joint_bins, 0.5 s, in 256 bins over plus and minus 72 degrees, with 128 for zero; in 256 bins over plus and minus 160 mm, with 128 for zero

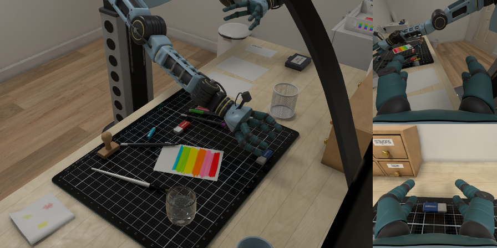R joints 59 16 -8 18 -102 17 -156, 802 -374 78, 94 5 -34, 5 -100 0, 75, tips 19 -45 131, 19 46 131, -19 46 131, -19 -46 131. L joints 30 31 -23 94 116 -85 19, 439 56 202, -24 -95 -20, -97 26 -4, 112, tips 19 66 131, 19 -66 131, -19 -66 131, -19 66 131. Torso joints 630. Camera 1101 -1154 746, -47 64 -61, 80 60 1

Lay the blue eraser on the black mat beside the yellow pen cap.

132 126 136 120 132 128 114 172 128 128 128 128 128 128 128 128 128 128 128 128 128 128 128 128 128 128 128 255 128 128 128 128 128 128 128 128 128 128 128 128 107
